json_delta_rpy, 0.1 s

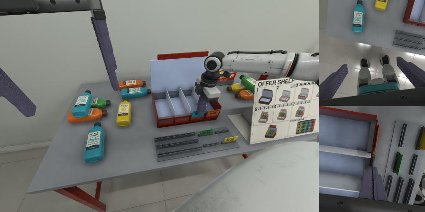R 424 -440 96, 0 0 -100, -94 34 0, 1. L 373 -1 412, 0 0 -100, 0 -100 0, 128. Base. Head -30 43. Camera 142 -41 549, 63 -37 -68, -50 -87 0

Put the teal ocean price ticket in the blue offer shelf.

{"right": {"position": {"x": 0.0, "y": 0.0, "z": -2.7}, "grip": 0.00}}
